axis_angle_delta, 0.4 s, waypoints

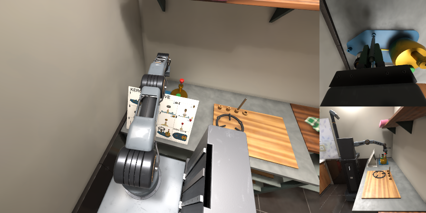R 141 -678 169, 3 -23 -97, -99 -13 0, 12. Base. Head -75 52. Camera -40 93 836, 16 -59 -79, -97 -26 0

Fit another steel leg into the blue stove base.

position: 0.1 -0.1 -0.4; rotation: -0.94 -0.35 0.01 0.2; gripper: 0.8
base: 0.0 0.0 0.0
head: 0.1 0.0
